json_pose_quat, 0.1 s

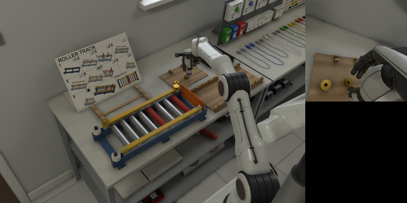R 822 -377 66, 0 0 -100, 85 -52 0, 35, tips 22 38 177, 34 95 178, 9 94 178, -14 57 94, -30 56 85. Base. Camera -122 564 1106, 58 -42 -70, -59 -81 0
{"arm": {"position": [0.822, -0.377, 0.066], "rotation": [0.001, -0.873, -0.488, 0.002], "gripper": 0.035, "thumb": [0.022, 0.038, 0.177], "index": [0.034, 0.095, 0.178], "middle": [0.009, 0.094, 0.178], "ring": [-0.014, 0.057, 0.094], "little": [-0.030, 0.056, 0.085]}, "base": [0.000, 0.000, 0.000]}

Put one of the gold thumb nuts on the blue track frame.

{"arm": {"position": [0.829, -0.377, 0.050], "rotation": [0.000, -0.873, -0.488, 0.003], "gripper": 0.034, "thumb": [0.021, 0.039, 0.177]}}
